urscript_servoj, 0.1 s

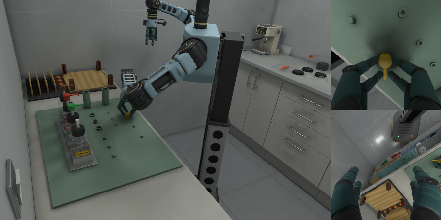R joints 154 85 -129 126 -71 107 133, 340 -333 347, 0 0 -100, 0 100 0, 112, tips 19 -66 131, 19 66 131, -19 66 131, -19 -66 131. L joints 51 29 -80 103 -125 88 67, 391 65 36, 0 0 -100, 100 -8 0, 27, tips 19 20 131, 19 -23 131, -19 -13 131, -19 13 131. Torso joints 799. Base. Camera 78 1253 736, 8 -87 -48, -99 -12 6
servoj([2.6924, 1.4797, -2.2571, 2.2050, -1.2358, 1.8632, 2.3126]) # right
rq_move(0) # right
set_thumb([0.019, -0.066, 0.131]) # right
set_index([0.019, 0.066, 0.131]) # right
set_middle([-0.019, 0.066, 0.131]) # right
set_ring([-0.019, -0.066, 0.131]) # right
servoj([0.8969, 0.5101, -1.3941, 1.8038, -2.1776, 1.5404, 1.1713]) # left
rq_move(193) # left
set_thumb([0.019, 0.020, 0.131]) # left
set_index([0.019, -0.023, 0.131]) # left
set_middle([-0.019, -0.013, 0.131]) # left
set_ring([-0.019, 0.013, 0.131]) # left
set_torso([0.799])
set_base([0.000, 0.000, 0.0000])

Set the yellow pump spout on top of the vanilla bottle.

rq_move(190) # left
set_thumb([0.019, 0.021, 0.131]) # left
set_index([0.019, -0.024, 0.131]) # left
set_middle([-0.019, -0.008, 0.131]) # left
set_ring([-0.019, 0.008, 0.131]) # left
